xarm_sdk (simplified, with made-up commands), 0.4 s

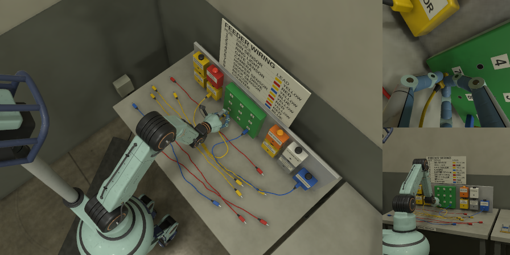R 649 -64 68, 91 -8 -42, 12 -88 45, 5, tips 0 -15 145, 2 2 139, -12 7 144. Base. Camera 96 -373 1343, 28 28 -92, 63 -78 -5
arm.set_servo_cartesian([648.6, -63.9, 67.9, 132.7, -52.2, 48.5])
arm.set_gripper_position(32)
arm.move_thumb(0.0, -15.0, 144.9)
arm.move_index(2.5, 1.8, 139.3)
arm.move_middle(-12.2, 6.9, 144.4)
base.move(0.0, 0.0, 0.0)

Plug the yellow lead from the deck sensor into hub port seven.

arm.set_servo_cartesian([651.6, -64.0, 67.8, 133.7, -51.6, 46.7])
arm.set_gripper_position(0)
arm.move_thumb(-1.0, 0.8, 136.0)
arm.move_index(-3.5, -4.0, 134.6)
arm.move_middle(4.6, -8.1, 131.5)
base.move(-0.1, 0.0, 0.0)
